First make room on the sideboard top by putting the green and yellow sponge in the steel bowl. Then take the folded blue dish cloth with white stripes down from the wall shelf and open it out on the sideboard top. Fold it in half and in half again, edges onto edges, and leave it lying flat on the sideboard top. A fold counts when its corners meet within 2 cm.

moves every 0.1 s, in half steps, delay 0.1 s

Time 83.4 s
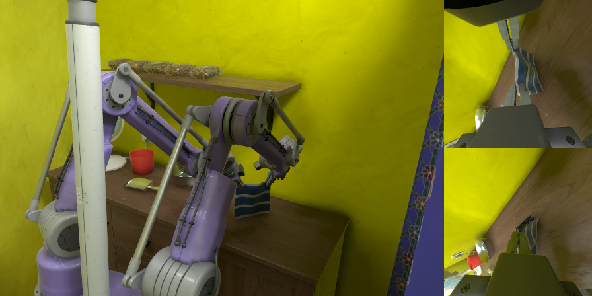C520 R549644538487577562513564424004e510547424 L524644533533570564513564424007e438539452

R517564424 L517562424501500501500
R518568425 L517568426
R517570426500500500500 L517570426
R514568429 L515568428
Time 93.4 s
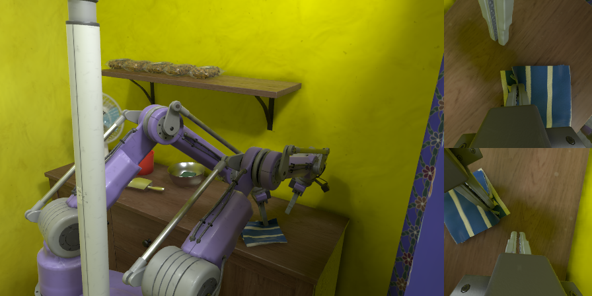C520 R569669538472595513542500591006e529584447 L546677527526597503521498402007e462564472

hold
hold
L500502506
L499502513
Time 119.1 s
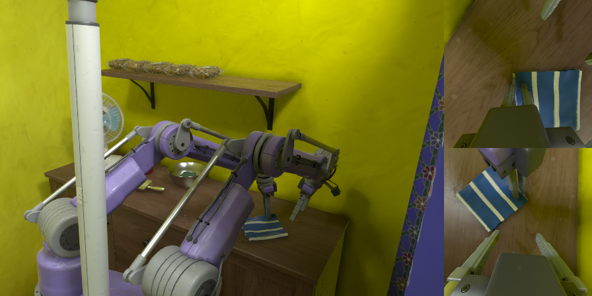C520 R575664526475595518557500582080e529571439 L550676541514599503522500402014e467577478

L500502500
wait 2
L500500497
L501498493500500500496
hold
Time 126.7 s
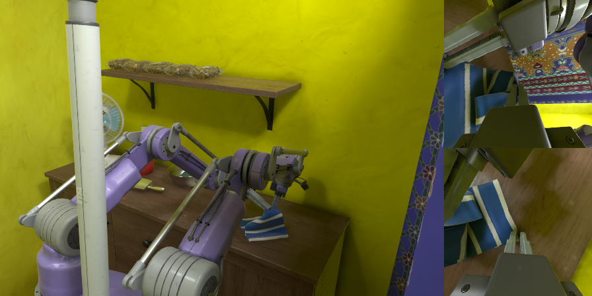C520 R553676544475597506521500598009e522587452 L547655517564527428507405470003e457584493

hold
R500500500500500500497
hold
hold
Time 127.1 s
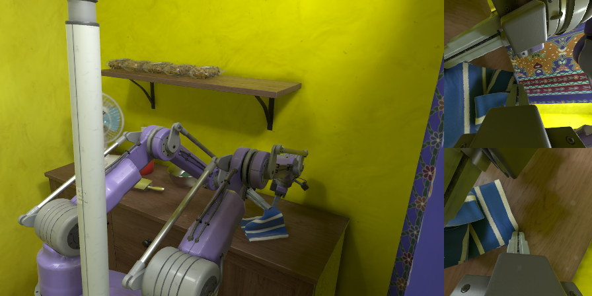C520 R553676543475597506521500598002e522586452 L547655517564527428507405470003e457584493

R500500500500500500505
R501494499497500500500
R499478493493500501500
R496468487487500507500
R494470483482508513500
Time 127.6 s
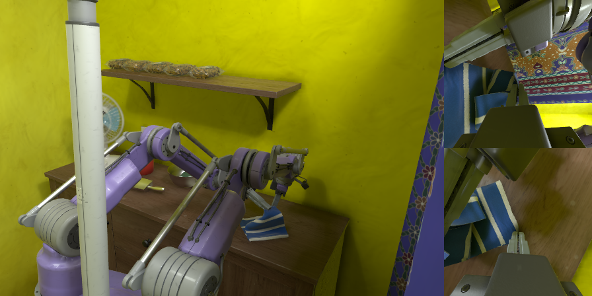C520 R553672542474596502520503598002e522587453 L547655517564527428507405470003e457584493

R493476479477514517500
R490482476475516517500
R490488473475518517500
R490494473476518518500
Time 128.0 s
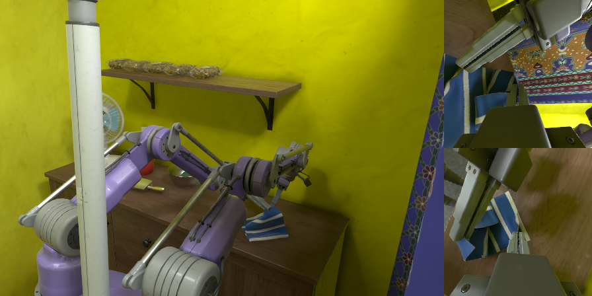C520 R551668538462592489529523593002e525597454 L547655517564527428507405470003e457584493

R490498473476520518500
R489502472476520518500
R490504476479516516500
R494502486487508510500
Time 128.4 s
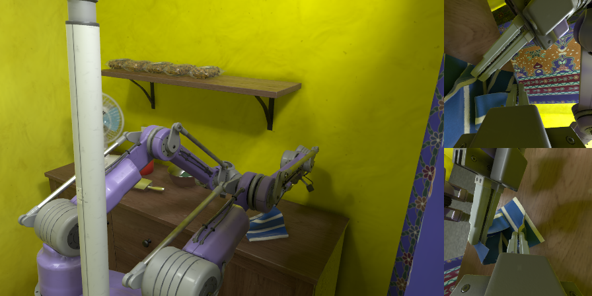C520 R549667532448583480538543582002e528611455 L547655517564527428507405470003e457584493

Re503518500
Re500488500
Re500480500
Re500478500
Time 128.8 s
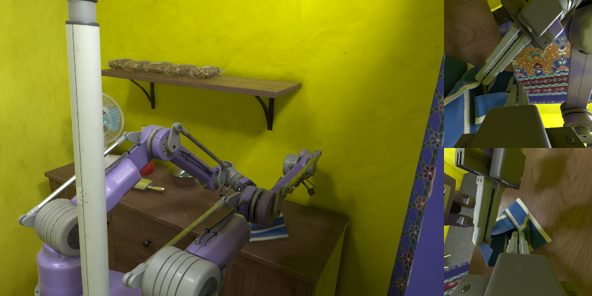C520 R549667530445581478538547580002e529616455 L547655517564527428507405470003e457584493

Re500478500
R501500504503498497500e500476500
R507500513511494491500
R509500520520490486500
R510500521524488482500
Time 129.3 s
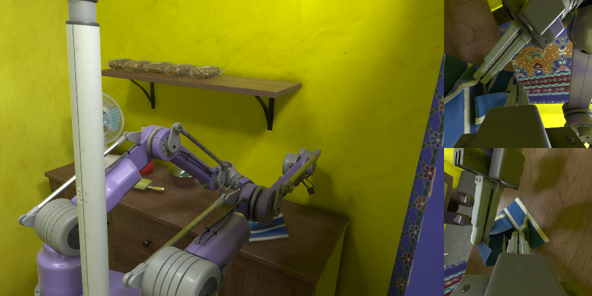C520 R550667532449584481537541583002e528604455 L548655517564527428507405470003e457584493

R513502524524488482500
R514506525523488483500
R516510524521488484500
R514512523517488486500
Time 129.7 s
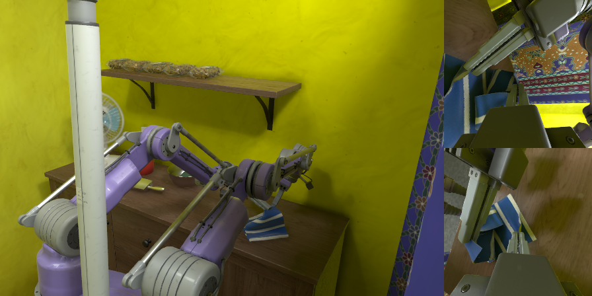C520 R552668537462592493533521592002e525592453 L547655517564527428507405470003e457584493

R511516520514490489500
R509516517508492491500
R506514511504496496514
R504508507501498499500
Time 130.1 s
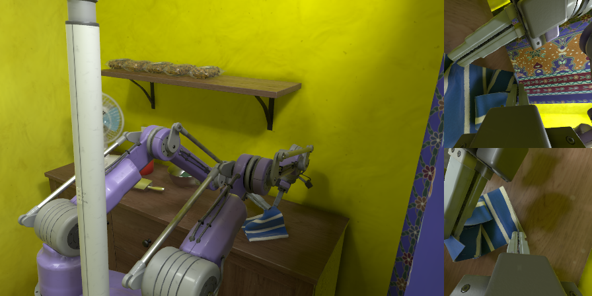C520 R555672541469595498527511596002e524593454 L547655517564527428507405470003e457584493

R503502506501500499534
R501498510508504497500
R501494513513508496511
R503486506508506497500
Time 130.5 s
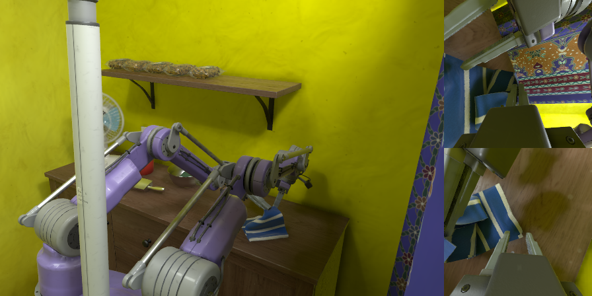C520 R555672543471596503529506596040e524589453 L547655517564527428507405470003e457584493

R510478496506502500500
R528472483513504504500
R538472476517506506500
R524482482
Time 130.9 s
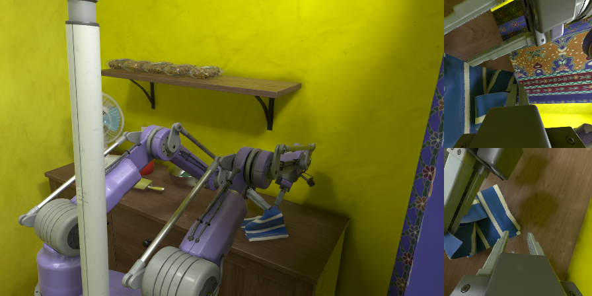C520 R559667542470595512532498595040e526581448 L547655517564527428507405470003e457584493

hold
hold
hold
hold
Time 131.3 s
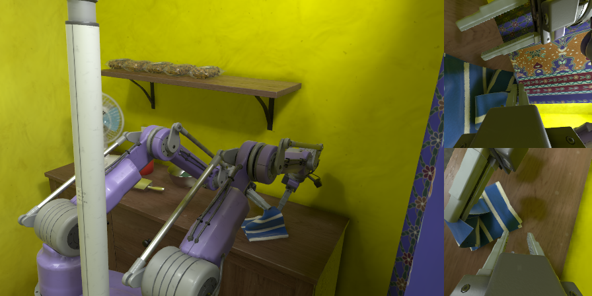C520 R561666540469594514533496594040e526580447 L547655517564527428507405470003e457584493

R501500499
hold
hold
hold
hold
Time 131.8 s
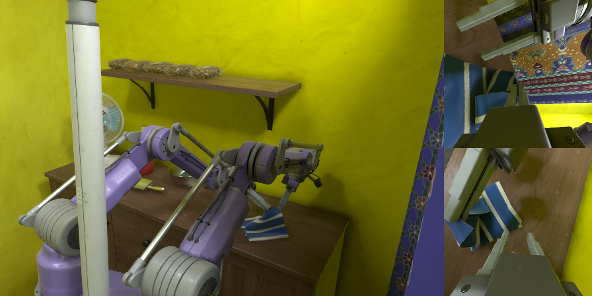C520 R561666540469594514533496594040e526580447 L547655517564527428507405470003e457584493

hold
R480508514503492506495
R461518528503484511500
R459524527501482510495
R465524516501484507495
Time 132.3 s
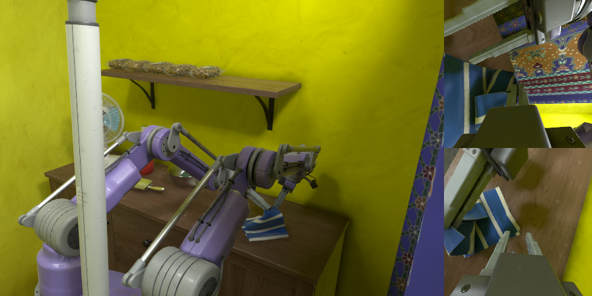C520 R555669544463592512524497597033e526587450 L547655517564527428507405470003e457584493

R477522509501492504495
R487522504501498501495
R494520506500500500495
R499518507500500500495
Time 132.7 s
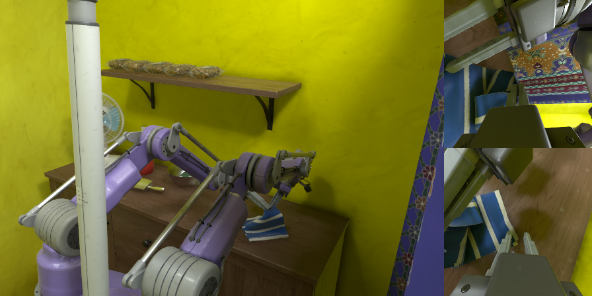C520 R551674546461591512521497598023e525590452 L547655517564527428507405470003e457584493

R503516506500500500495
R503514503500500500495
R501508501500500500495
R501506501500500500495
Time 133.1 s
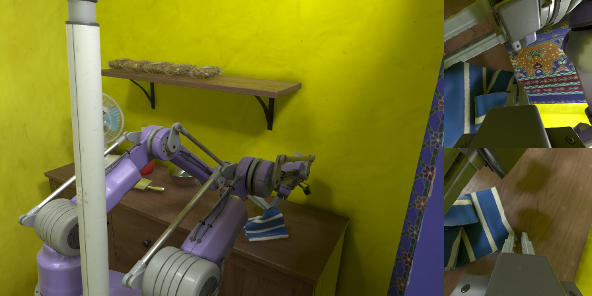C520 R552676547460591511521497598013e526593453 L547655517564527428507405470003e457584493

R503504503500500500496
R506504503500500500497
R508504503
R510504501501500499497
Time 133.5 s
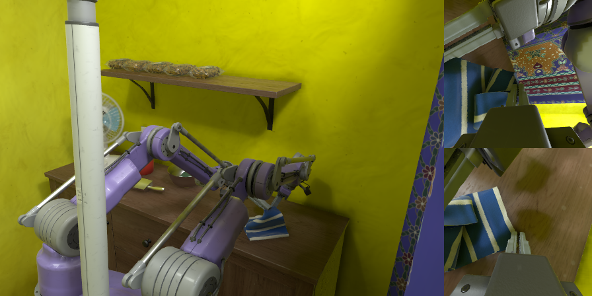C520 R552676547460591511521497598005e526595453 L547655517564527428507405470003e457584493

R508504503
R507504501500500500500
hold
hold
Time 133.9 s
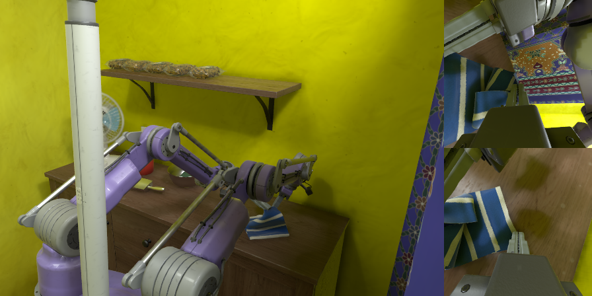C520 R554676547460591511521497598001e527596453 L547655517564527428507405470003e457584493

R501504501
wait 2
R504500501
R506498503501500499512
R507498507
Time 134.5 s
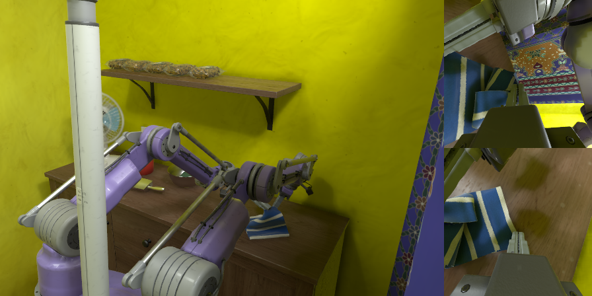C520 R554676548460591512520496598001e527597453 L547655517564527428507405470003e457584493

R507498510
R506500508
R503502506
R503500506503500500500
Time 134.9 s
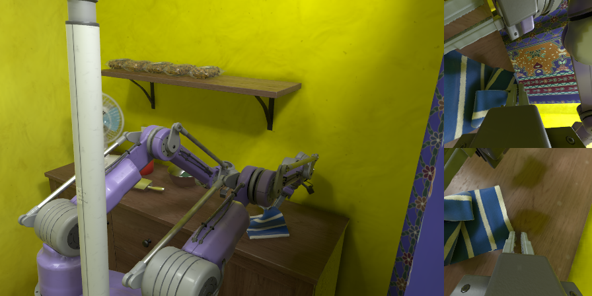C520 R556676549461591512520496598013e527601454 L547655517564527428507405470003e457584493

R504500507507500499500
R504500507
R504498507501500499503
R507490507501500499500
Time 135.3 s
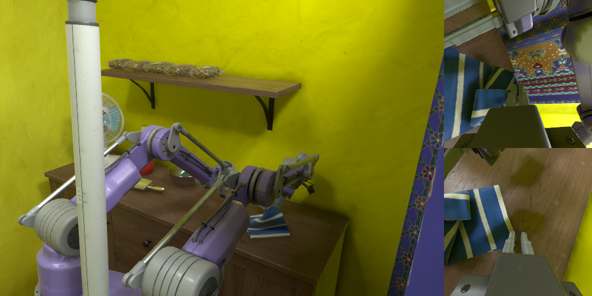C520 R556676551461591515520493598013e528601454 L547655517564527428507405470003e457584493

R514480503503502500523
R532472487497510500500
R549470470492518500528
R558470459489520500500
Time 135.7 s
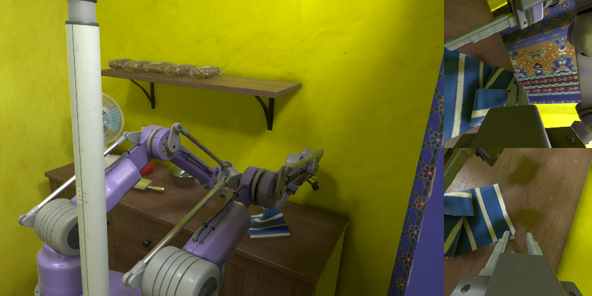C520 R563670548463591515527495596050e530600452 L547655517564527428507405470003e457584493

R556472455490518499530
R552476450493514499500
R544478450496510499500
R527488467499506499500
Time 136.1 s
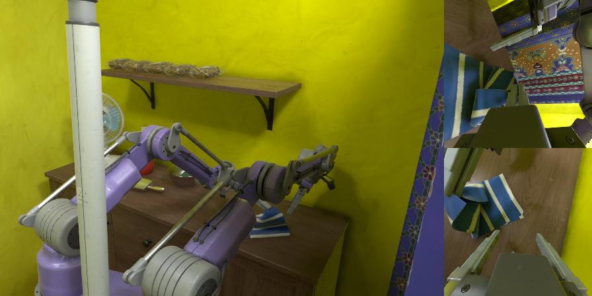C520 R575665538465593514538500593080e534592447 L547655517564527428507405470003e457584493

R508496489
hold
hold
L509502520511500503500
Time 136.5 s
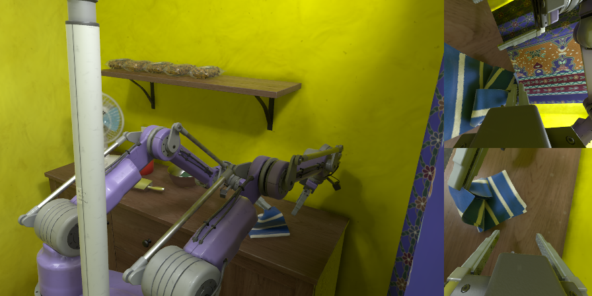C520 R576664536465593515539500592080e534590446 L547655517564527428507405470003e457584493

L516506538523500506500
L519508547528500506500
L517512545528500506500
L516516544528500506500
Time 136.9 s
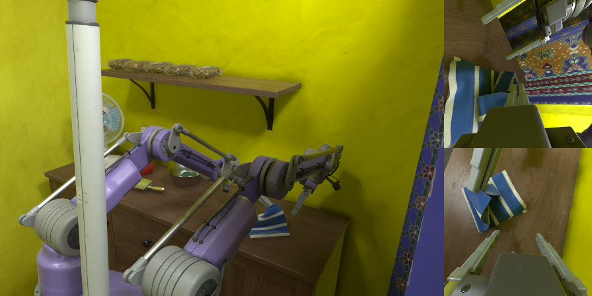C520 R576664536465593515539500592080e534590446 L551656526562543434510413453003e457585493

L514522545530502507500
L513526544530502507500
L511530542530504507500
L510530535527504507500
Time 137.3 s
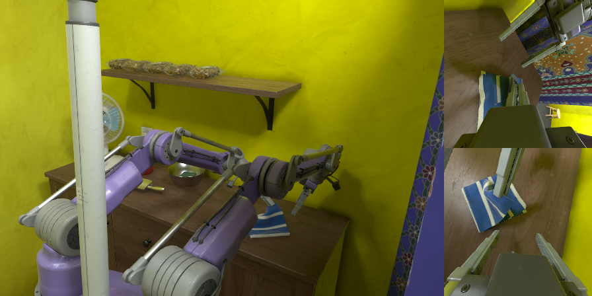C520 R576664536465593515539500592080e534590446 L554662536558560444513426434003e459589494

L507528530521504507500
L504526524520506508500
L503528520517506508500
L501526516516504507500
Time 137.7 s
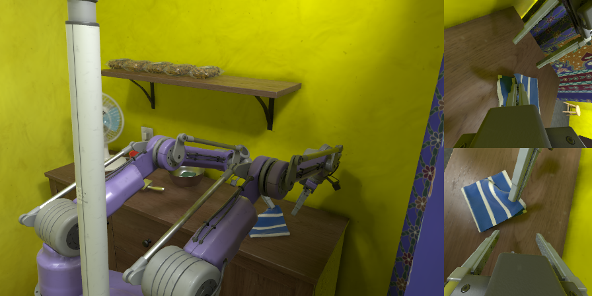C520 R576664536465593515539500592080e534590446 L555668541552571452514437424003e461594494

L500524514511504506500
L500520511510502504500
L500520508508500503500
hold
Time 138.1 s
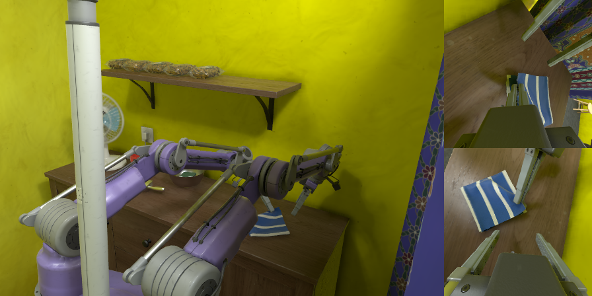C520 R576664536465593515539500592080e534590446 L555673544548576457515444419003e462596494

L500504500501500501500
hold
hold
R499500499501502499495
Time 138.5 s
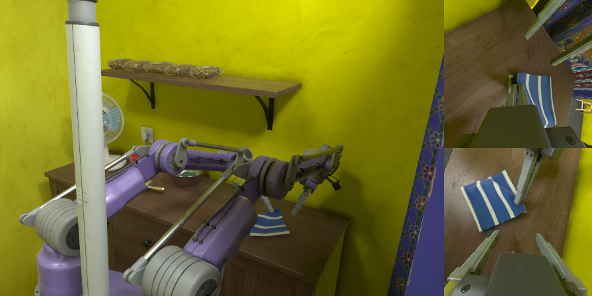C520 R576664536465593515539500592080e534590446 L555673544548577457515445418003e462596494

R486496489506506491500
R472488475511510483500
R463486466514514480500
R460484461517516477495
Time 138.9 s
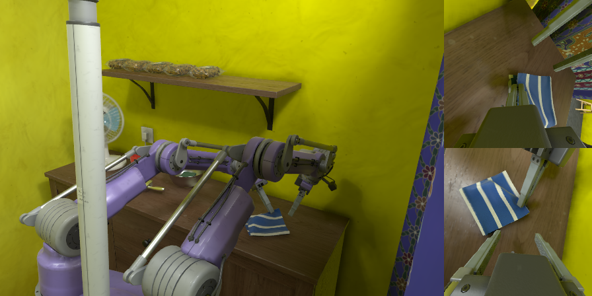C520 R570663532476594524545489589075e527570439 L555673544548577457515444418003e462596494

R452480452520520472500
R440478444522524466495
R432478444525524463500
R428482451525524460495
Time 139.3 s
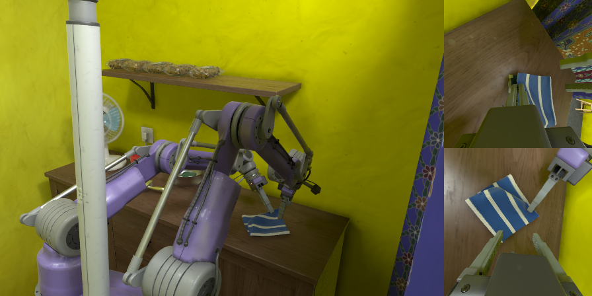C520 R558658520505591542553462576065e510547423 L555673544548577457515444418003e462596494

R421490461525526460500
R414498473525526463495
R407504483525524463500
R411510493524524465495
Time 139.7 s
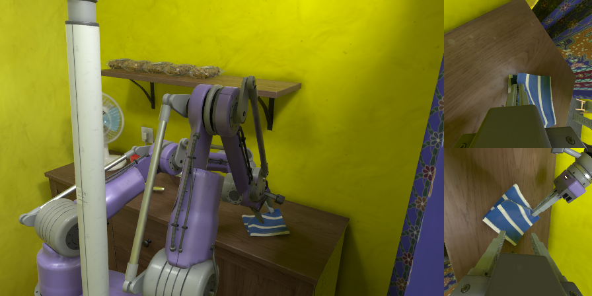C520 R539657513539574555550433555055e497540418 L555673544548577457515445418003e462596494

R424518506524524467500
R444528523521520470500
R469538540517516477500
R489540545511512486500
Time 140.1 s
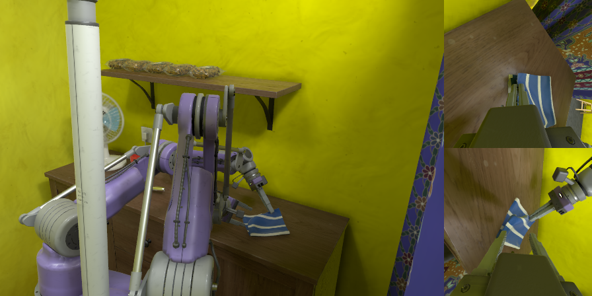C520 R526663518561554558540416536050e489551437 L555673544548577457515445418003e462596494

R499526527504506493500
R501508507500502497497
R501500499500500500497
hold
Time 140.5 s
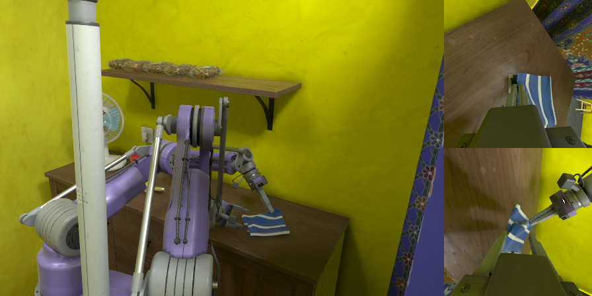C520 R525666521565550557538413533047e488556442 L555673544548577457515445418003e462596494

hold
hold
hold
L500482494
L501466490
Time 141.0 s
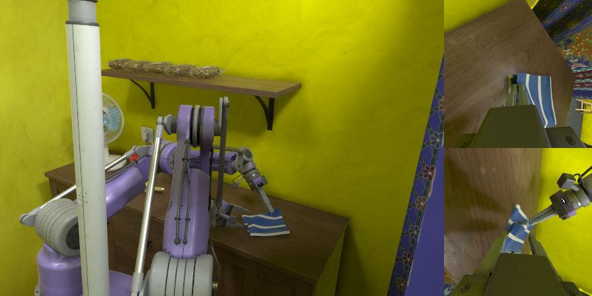C520 R526666521565550557538414533047e488556442 L555673544548577457515444418003e462595494

L501460487
L503460486
L503462483
L503466483
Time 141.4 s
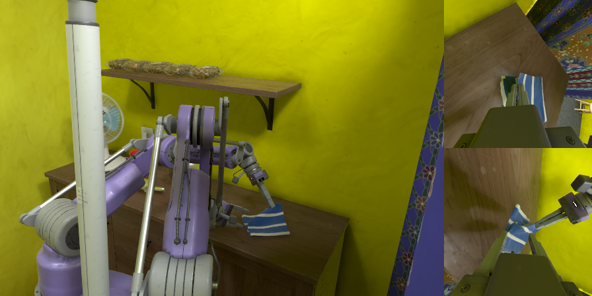C520 R526666521565550557538414533047e488556442 L555664541548577457515445418003e461587491

L501478490
hold
hold
hold
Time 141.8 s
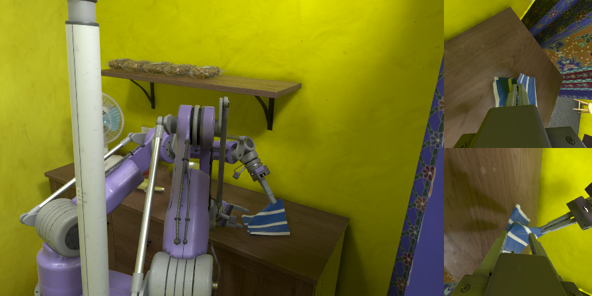C520 R526666521565550557538414533047e488556442 L556660539548577457515444418003e461585490

hold
R501500501500504500504
R507502504496514507500
R510504507493526513507
R511504508492532514500
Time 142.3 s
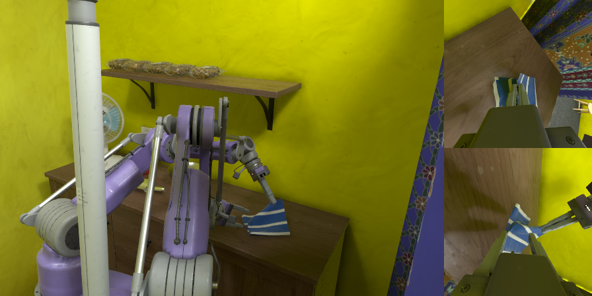C520 R527667522567554551543416532047e487556442 L556660539548577457515445418003e461585490

R511504508492532517511
R511506508492532517500
R513506507490532516500
R513506507492530514500
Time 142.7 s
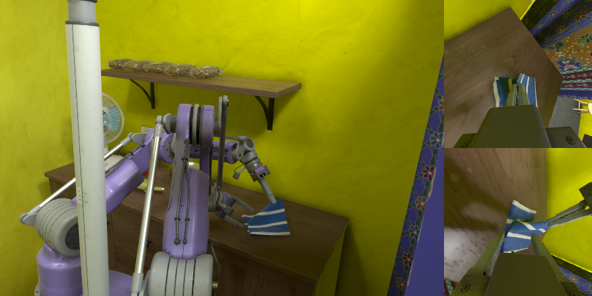C520 R529668524570565530560424524058e488556442 L556660539548577457515445418003e461585490

R513506507494524511500
R517508506497514506500
R521510504499504501503
R520508506500500500500
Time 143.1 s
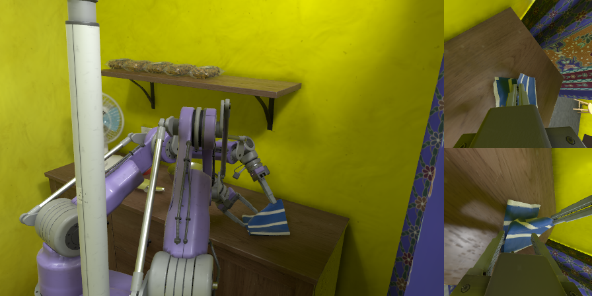C520 R533669525569570517568429517058e489559444 L556660539548577457515444418003e461585490

R517504506
R510500501
hold
R500500500
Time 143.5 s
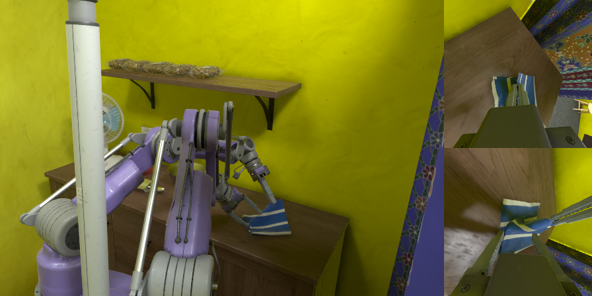C520 R536670526569570517568429517061e490559445 L556660539548577457515444418003e461585490

hold
hold
hold
R497492500503500489500
R497484500506500477500
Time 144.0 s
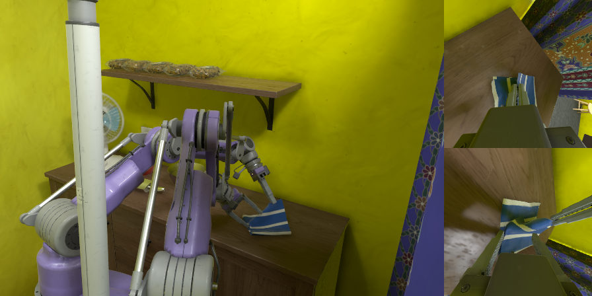C520 R535669526571568518566427517061e490560445 L556660539548577457515445418003e461585490

R496484499507502473500 L500500500
R496486499508502472500
R496488499507502470500
R494488500506504469500
